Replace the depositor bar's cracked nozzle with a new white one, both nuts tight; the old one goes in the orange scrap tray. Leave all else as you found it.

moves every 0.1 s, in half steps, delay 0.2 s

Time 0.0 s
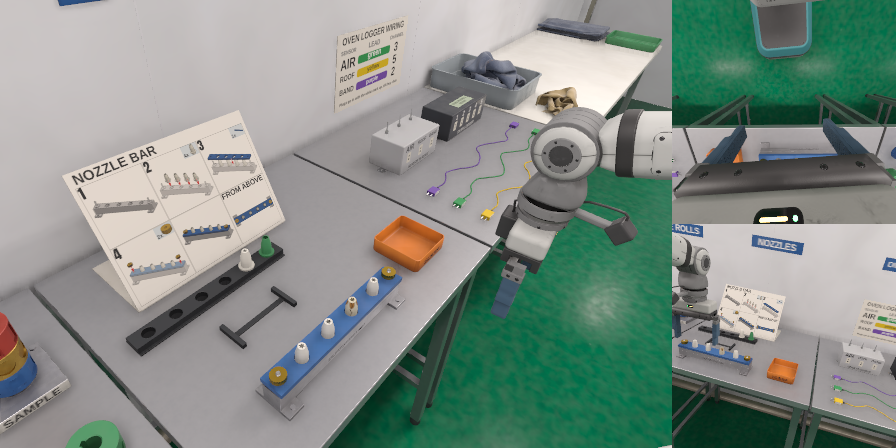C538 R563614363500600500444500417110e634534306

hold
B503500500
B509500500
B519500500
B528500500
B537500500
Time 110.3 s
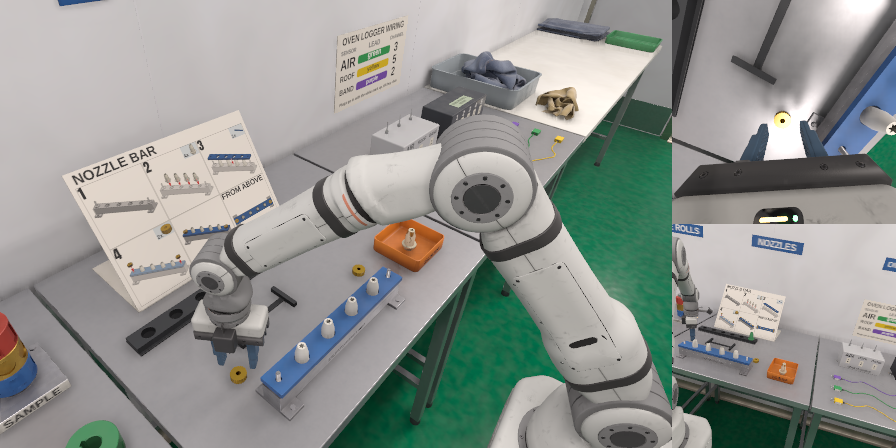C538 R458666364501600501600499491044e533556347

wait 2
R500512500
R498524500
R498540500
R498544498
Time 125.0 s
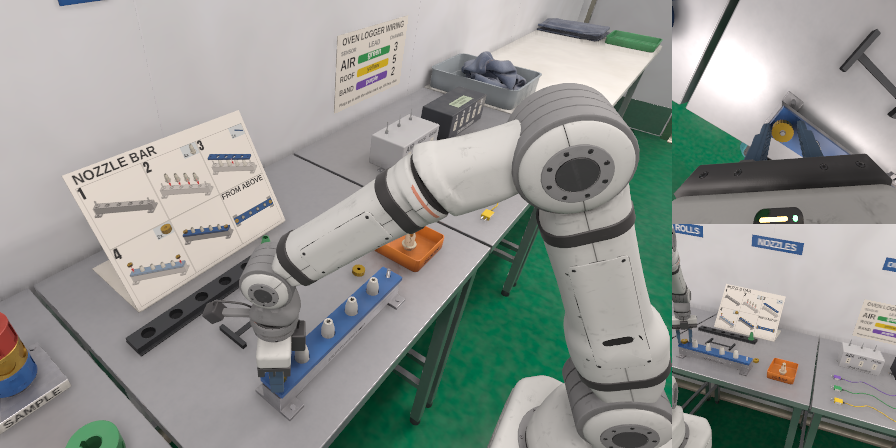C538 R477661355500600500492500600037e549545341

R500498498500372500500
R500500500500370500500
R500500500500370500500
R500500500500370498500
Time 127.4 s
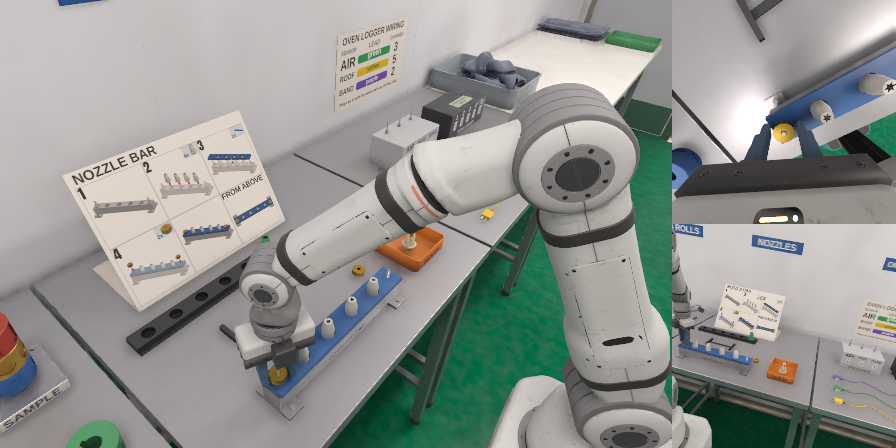C538 R476661354500600500589500545037e549545341

R500500500500466500500
hold
hold
hold
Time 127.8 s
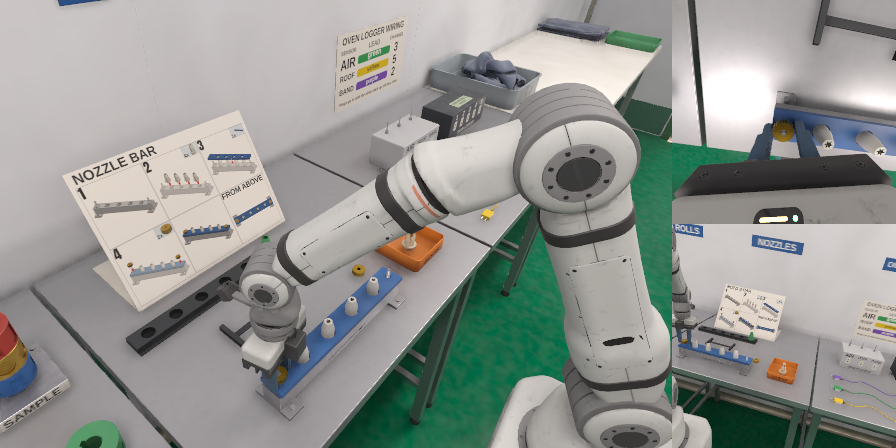C538 R477661354500600500541500591030e549545341

hold
hold
R500500500500550500500
R502500500500600500500
R502500500500628500500
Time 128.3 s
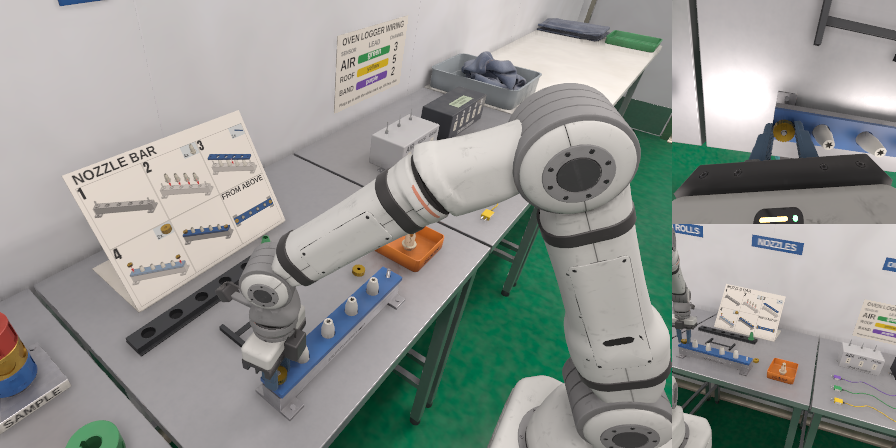C538 R477661354500600500542500591029e549545341

R502500500500628500500
R500500500500628500500
R500500500500630500500
R500500500500630502500
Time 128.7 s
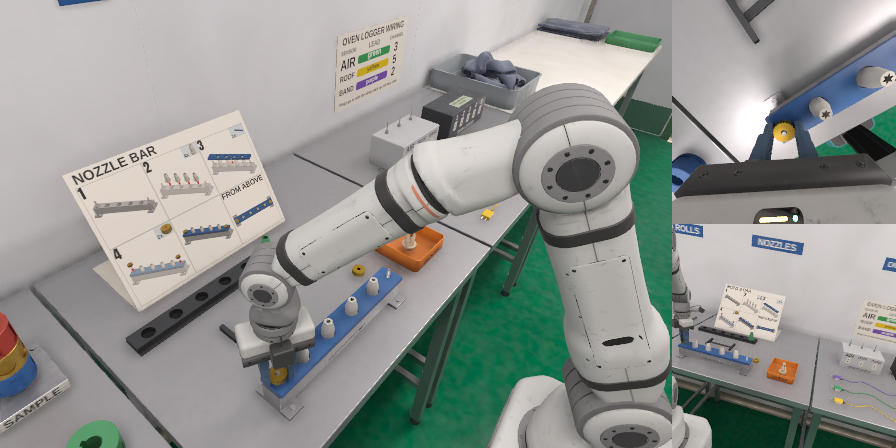C538 R476661354500600500592500538029e549545341

R500500500500630502500
R500500500500630500500
R500502500500630502500
R500502500502630502500
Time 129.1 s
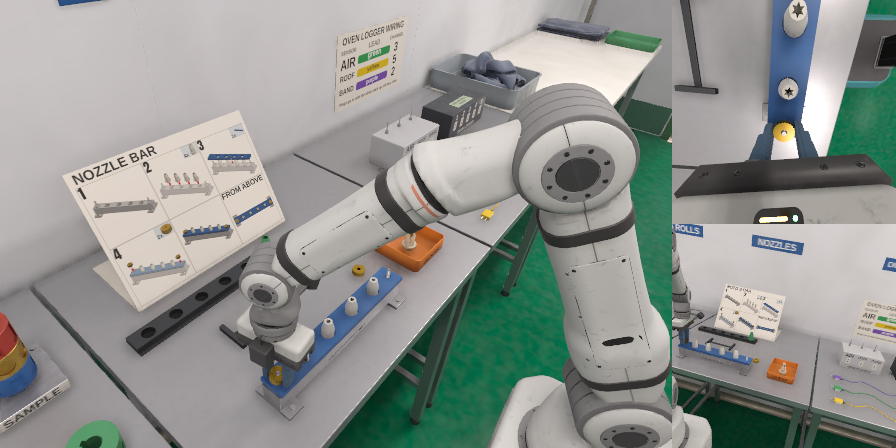C538 R476661355500600500582500443029e549545341

R500502502502630500500
R500502502502630500500
R498502502502630500500
R498502502502630500500
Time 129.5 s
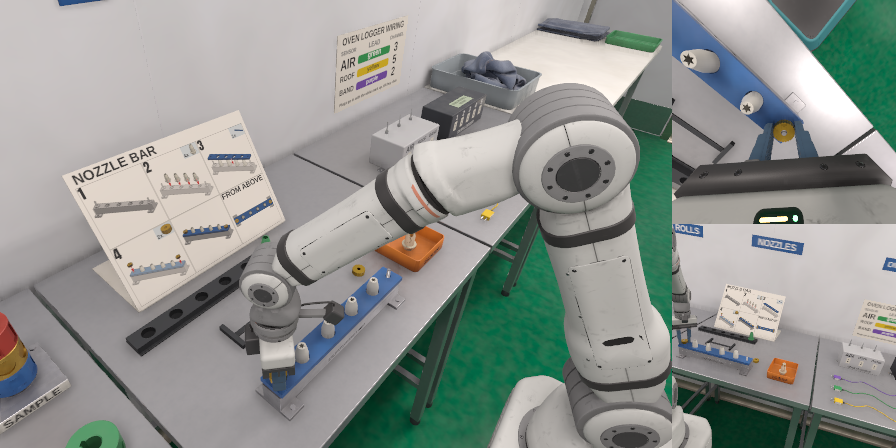C538 R477661355500600500518500402029e549545341

R498502502502628500500
R498502502502628500500
R498502502502630500500
R500502504502630500500
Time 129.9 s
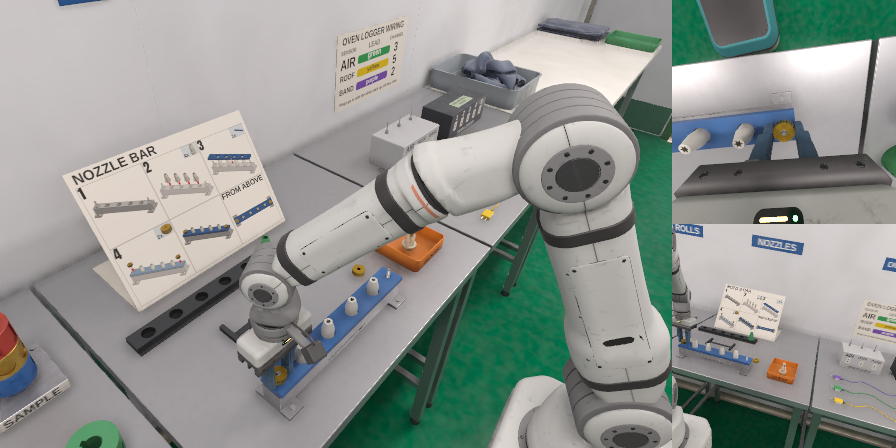C538 R477661355500600500435500424029e548545341

R500502504502630500500
R500502504502630500500
R500502504502630500500
R500502504502630500500
